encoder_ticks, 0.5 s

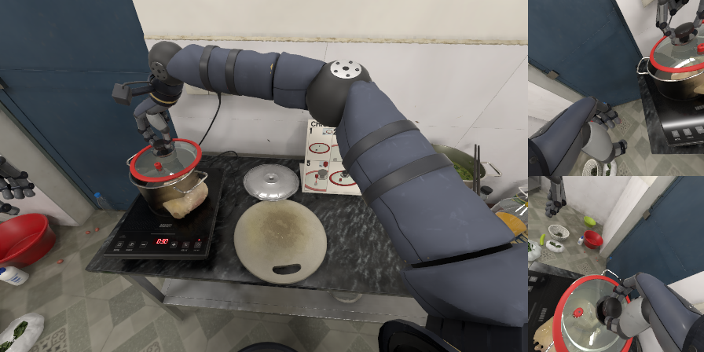R joints 108 4 -100 59 104 -55 10, 644 99 279, 0 0 -100, 70 72 0, 31, tips 15 24 124, 24 70 126, 7 70 125, -10 43 56, -22 42 51. L joints 65 69 -39 112 69 -88 33, 522 359 273, 0 0 -100, -100 0 0, 30, tips 15 -24 124, 21 -69 126, 4 -69 125, -12 -69 121, -27 -71 109. Torso joints 610. Base. Head -18 43. Camera 130 -25 577, 69 -23 -68, -31 -95 0
3278,2092,905,2724,3233,1421,2164,31,15,24,124,24,70,126,7,70,125,-10,43,56,-22,42,51,2782,2836,1609,3321,2838,1043,2429,30,15,-24,124,21,-69,126,4,-69,125,-12,-69,121,-27,-71,109,610,0,0,2048,1843,2538

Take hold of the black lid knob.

3254,2045,904,2659,3220,1427,2157,16,17,47,117,23,57,122,6,59,121,-11,43,56,-21,41,52,2782,2837,1609,3321,2839,1044,2429,30,15,-24,124,21,-69,126,4,-68,125,-12,-70,121,-28,-71,109,610,0,0,2048,1843,2538
